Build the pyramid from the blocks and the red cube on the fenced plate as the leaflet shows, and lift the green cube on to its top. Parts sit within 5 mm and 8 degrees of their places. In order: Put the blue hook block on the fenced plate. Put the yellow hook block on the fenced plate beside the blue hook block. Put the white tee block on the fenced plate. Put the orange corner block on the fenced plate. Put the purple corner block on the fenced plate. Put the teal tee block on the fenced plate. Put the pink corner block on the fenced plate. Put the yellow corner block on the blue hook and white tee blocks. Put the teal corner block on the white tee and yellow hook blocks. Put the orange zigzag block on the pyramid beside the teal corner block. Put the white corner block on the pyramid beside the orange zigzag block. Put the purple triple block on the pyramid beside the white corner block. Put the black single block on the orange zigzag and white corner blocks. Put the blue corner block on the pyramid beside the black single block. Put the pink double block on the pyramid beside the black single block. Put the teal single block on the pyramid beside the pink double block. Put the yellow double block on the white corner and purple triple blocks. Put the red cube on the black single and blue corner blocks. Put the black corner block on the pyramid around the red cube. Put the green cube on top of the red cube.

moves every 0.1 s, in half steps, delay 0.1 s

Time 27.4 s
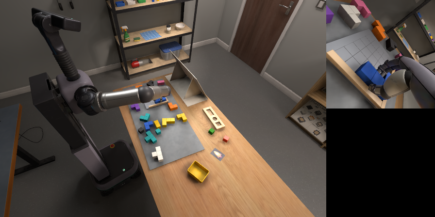C549 R493738477501600501464499593024t513521604i520558605m506558605r491536547e476650403

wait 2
Rt502520494i499490498m499490497
Rt501507498i500497499m500497499
Rt500499500i500501500m500501500
Rt500498500i500502500m500502500
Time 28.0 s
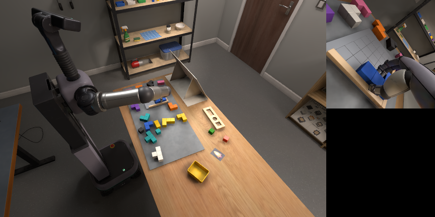C549 R493738477501600501464499593025t513521604i520559605m506559605r491536547e476651403

Rt500497500i500503500m500503500
Rt500496500i500504500m500504500
Rt500495500i500504500m500504500r500499504
Rt500497500i500502500m500502500
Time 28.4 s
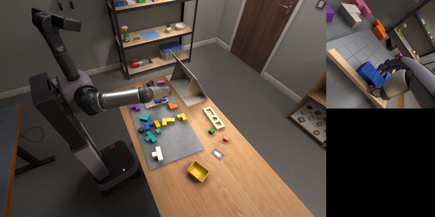C549 R493738477501600501464499593031t513518604i520562605m506562605r491536547e476651403

R498496502r500500505
R498480502r500499505
R498462498500504500500
R501450480500522500500
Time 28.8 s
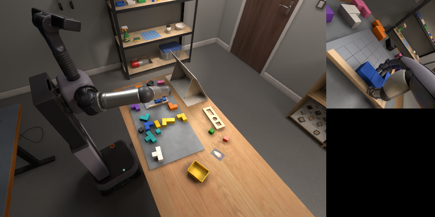C549 R493737477502600501464499593036t513515604i520564605m506564605r491534554e476650403

R501450460500542500500r500500501
R504460440500560500500r500500501
R505470428500572500500
R508480422500578502500
